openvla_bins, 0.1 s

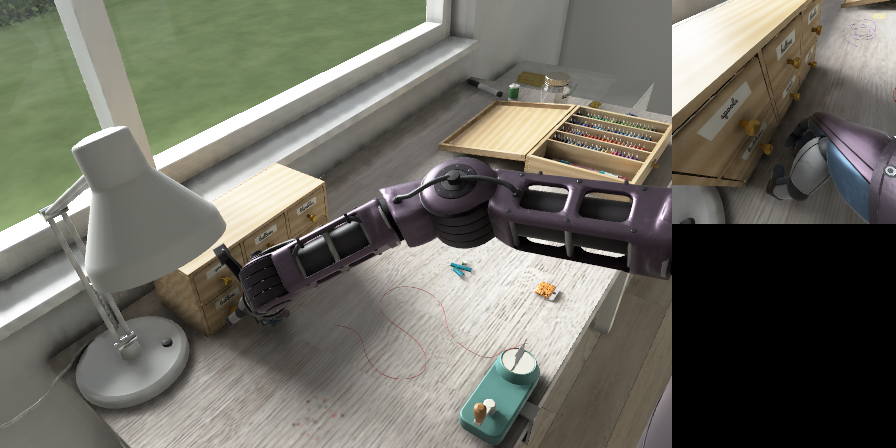R -152 150 851, -62 58 52, 52 -19 83, 15, tips 14 20 90, 14 59 91, 5 37 62, -8 34 55, -18 33 50. Camera 641, -8 -80 -59

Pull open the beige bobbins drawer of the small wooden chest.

123 128 133 130 128 131 35 129 132 128 129 124 128 128 128 128 128 128 128 128 128 128
